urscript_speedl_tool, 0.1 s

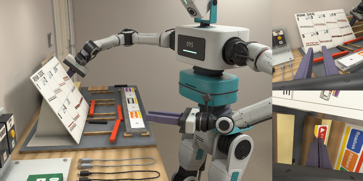R -400 423 1531, -66 75 -6, -75 -66 -7, 0. L 47 402 1045, -94 0 33, 33 0 94, 24. Base. Camera 531, 0 28 96, 100 1 0

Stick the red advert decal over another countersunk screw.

speedl(in_tool([-0.002, 0.019, -0.010, 0.00, 0.00, 0.00]), a=5) # right
rq_move(255) # right
speedl(in_tool([0.000, 0.000, 0.000, 0.00, 0.00, 0.00]), a=5) # left
rq_move(207) # left
set_base([0.000, 0.000, 0.00])
